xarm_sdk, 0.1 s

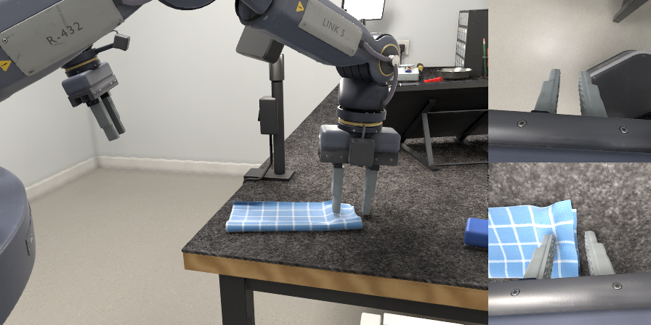R 627 -214 19, -7 4 -100, 85 -51 -8, 34. L 345 133 113, 30 -8 -95, -55 -83 -11, 21. Camera 202 -730 297, 41 86 -30, 89 -44 -5
right.set_servo_cartesian([627.2, -213.6, 18.6, -175.5, 0.0, 59.1])
right.set_gripper_position(262)
left.set_servo_cartesian([345.5, 132.7, 113.4, -173.6, -17.0, -35.2])
left.set_gripper_position(162)

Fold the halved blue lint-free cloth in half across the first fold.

right.set_servo_cartesian([628.0, -213.6, 12.8, -175.6, 0.0, 59.1])
left.set_servo_cartesian([345.4, 132.7, 113.4, -173.6, -17.0, -35.2])
left.set_gripper_position(166)
